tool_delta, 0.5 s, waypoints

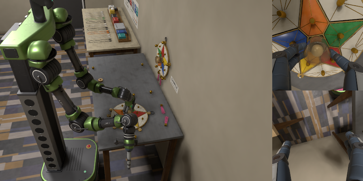R 0 1138 766, 0 100 0, -4 0 100, 126, tips 0 -75 146, 12 74 147, -12 74 147. L -3 1253 1237, 0 100 0, 62 0 78, 48, tips 0 33 145, 12 -33 146, -12 -32 146. Base. Camera 2110, 2 64 77, 100 -4 0

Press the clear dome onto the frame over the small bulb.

R500500500t500500500i500500500m500500500 L500500506500500500485t500481496i500516496m500515497 B500500500
